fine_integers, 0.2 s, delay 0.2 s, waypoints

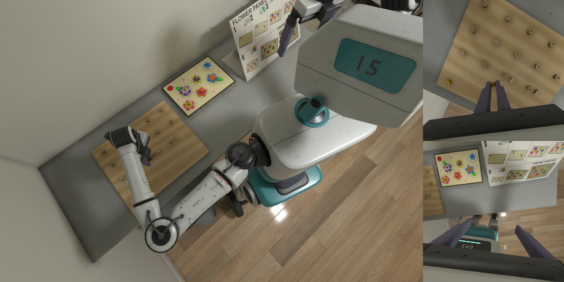R 290 -92 373, 0 0 -100, 0 -100 0, 128. L 248 541 69, -1 1 -100, 79 -62 -1, 14. Base. Camera -86 390 930, 33 -13 -94, -43 -90 -2
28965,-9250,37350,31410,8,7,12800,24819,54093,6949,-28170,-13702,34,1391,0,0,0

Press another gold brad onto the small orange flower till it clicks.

28971,-9297,37336,31415,2,0,12800,30300,45963,7013,-29500,-10901,55,676,-34,6,-2
